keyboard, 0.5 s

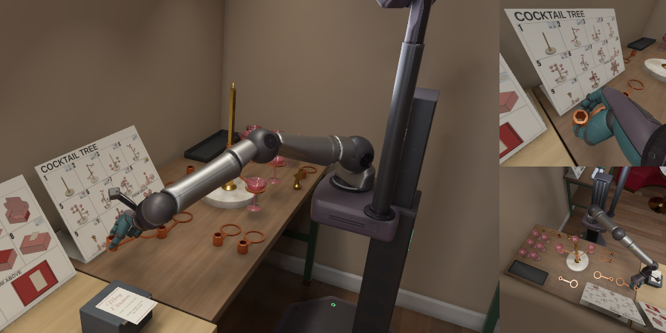R -329 681 994, -57 82 -8, -13 1 99, 24, tips 15 26 124, 23 64 125, 5 65 125, -10 43 56, -22 42 51. Base. Camera 775, 2 41 91, 100 -6 0

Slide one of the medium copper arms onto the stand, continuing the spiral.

> d28 r94 w21 q2 x14
